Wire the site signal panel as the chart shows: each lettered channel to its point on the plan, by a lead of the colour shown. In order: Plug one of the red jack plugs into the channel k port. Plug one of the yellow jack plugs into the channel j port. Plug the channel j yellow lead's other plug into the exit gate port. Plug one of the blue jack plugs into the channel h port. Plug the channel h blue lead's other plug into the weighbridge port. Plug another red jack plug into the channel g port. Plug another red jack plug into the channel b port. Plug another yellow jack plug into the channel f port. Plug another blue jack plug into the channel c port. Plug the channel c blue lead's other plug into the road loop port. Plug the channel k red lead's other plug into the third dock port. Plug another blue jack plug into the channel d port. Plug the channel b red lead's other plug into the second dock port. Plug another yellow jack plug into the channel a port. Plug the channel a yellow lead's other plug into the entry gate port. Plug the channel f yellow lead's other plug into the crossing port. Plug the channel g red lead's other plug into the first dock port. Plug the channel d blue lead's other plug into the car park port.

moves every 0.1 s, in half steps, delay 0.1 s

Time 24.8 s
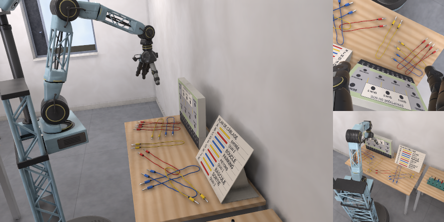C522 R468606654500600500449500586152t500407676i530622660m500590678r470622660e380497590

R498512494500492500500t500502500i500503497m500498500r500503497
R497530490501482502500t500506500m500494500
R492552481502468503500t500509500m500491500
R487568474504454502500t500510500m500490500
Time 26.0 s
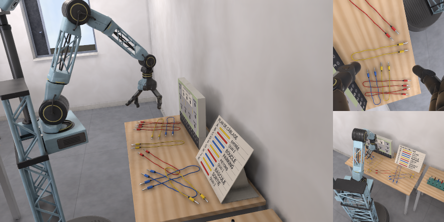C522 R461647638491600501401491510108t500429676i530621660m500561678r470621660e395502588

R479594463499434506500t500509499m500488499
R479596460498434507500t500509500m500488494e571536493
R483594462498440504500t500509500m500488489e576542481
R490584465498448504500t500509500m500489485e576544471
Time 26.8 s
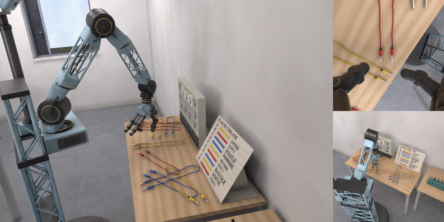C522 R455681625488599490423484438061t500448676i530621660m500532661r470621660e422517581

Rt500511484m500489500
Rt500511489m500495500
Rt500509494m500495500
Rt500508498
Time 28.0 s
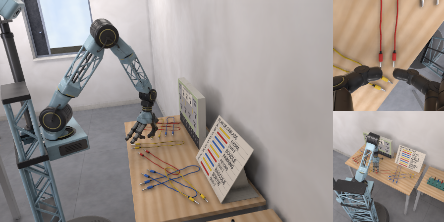C522 R455694625488599490424484437019t500476658i530621660m500518660r470621660e424529581

R500542500t500502500i500504496m500501500r500504496e498542501
R500542500t500502501r500505496e498544501
R500542500i500505496r500505495e499544498
R500538500i500503497r500505496e496542498
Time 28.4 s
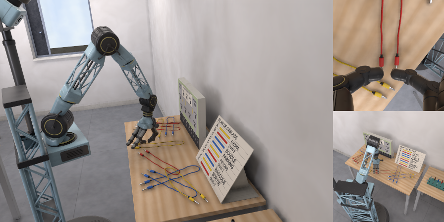C522 R455703625488599490424484437014t500479657i530620661m500516659r470619662e424538581

R500530500i500504496r500503497e492536496
Ri500502498e493520498
hold
Rr500501499
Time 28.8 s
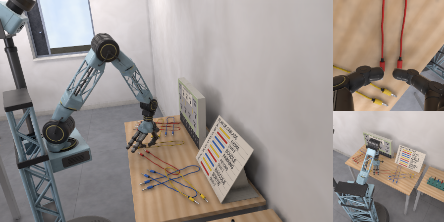C522 R455709625488599490424484437015t500479658i530624657m500518660r470624658e422545580

hold
R500502500
R500502500
R502514506e518512496
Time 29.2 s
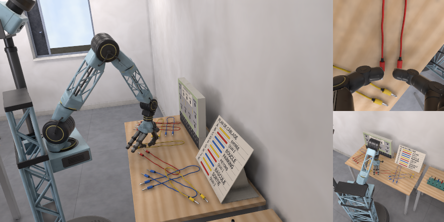C522 R455709625488599490424484437015t500479658i530625657m500518660r470625657e423545580

R503528510e534526491
R503544510e545538490
R502552506e547542491
R500546503e539534498
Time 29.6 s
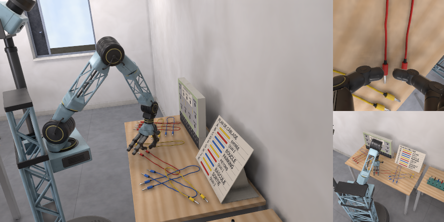C522 R456715626487599490424484437015t500479658i530625657m500518660r470625657e428549579

R501532502e525522503
R500516500e511508504
Re502502503
hold
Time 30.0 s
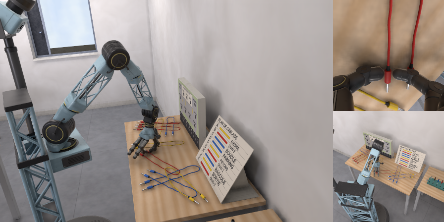C522 R456721627488599490424484437015t500479658i530625657m500518660r470625657e434555579

Rt500501500m500499500
Rt500504500m500496500
hold
Rt500504500m500496500
Rt500504501m500496501
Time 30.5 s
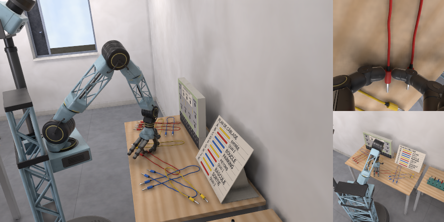C522 R456721626488599490424484437009t500483657i530625657m500515660r470625657e434555579

Rt500501499i500498502m500496498r500498502
R500500500i500495504m500496497r500495504
R500494500t500502499i500494505m500494497r500494505
R500486500t500503499i500495504r500494505
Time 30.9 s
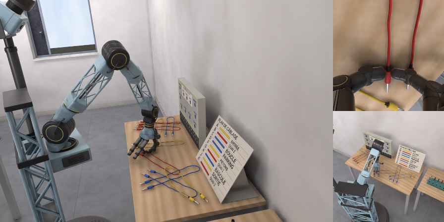C522 R456721626488599490424484437007t500483657i530621660m500514659r470622659e434555579

R498472501i500496503m500496499
R497460502t500504498i500496503m500495498r500497503
R497454502i500496503m500494497r500497503
R498456501t500505498i500496503m500493497r500497502
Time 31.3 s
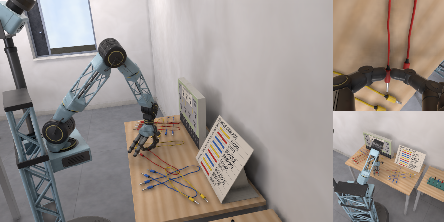C522 R456714627488599490424484437006t500483658i530616664m500513660r470617663e431551578

R498472501500498500500t500505497i500496503m500492496r500500499
R500488500
R500500500500500500500t500507497i500497502m500490495r500504497
Rt500507496i500497502r500504497
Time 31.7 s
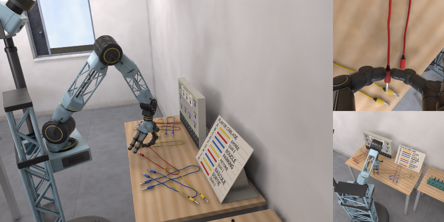C522 R455709627488599490425485436006t500483658i530612667m500513660r470612668e427548576

R500500500500502500500i500496502m500489494
R510498503501510502500
R521496504501522502500t500508495i500497502m500487493r500502499
R542492508504540502500t500509495i500497502m500486493r500501499
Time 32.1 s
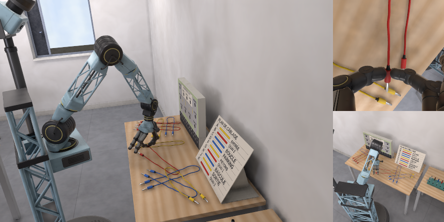C522 R457709627487599491422485440006t500484658i530608669m500513660r470613667e427548576

R557488514506558501500
R568488515508572501500t500510494i500497502m500485491r500499501
R572488514510580500500i500497502m500484491r500496503
R575488515510584500500t500511494i500496502m500484490
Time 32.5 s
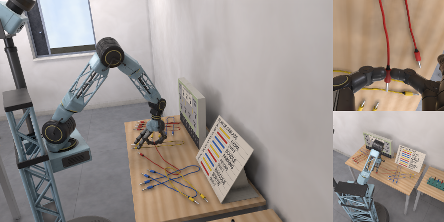C522 R468707630485599501404486478006t500484658i530605671m500513660r470614666e429550573

R574488516510586497500t500511493i500496502m500483489r500498501
R574492520511586494500
R574496520509586493500t500512493i500497502m500481489r500498501
R574502520509584493500t500513492i500497502m500481488r500495503
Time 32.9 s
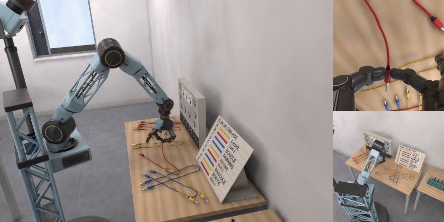C522 R484705634492599515408487537006t500484658i530601673m500513660r470610669e430551573

R576506522508584491500i500496502m500480487r500494504
R576514522505582491500r500494504
R574522523504578489500i500497501m500479487r500495503
R569530523501572489500i500498501r500498501
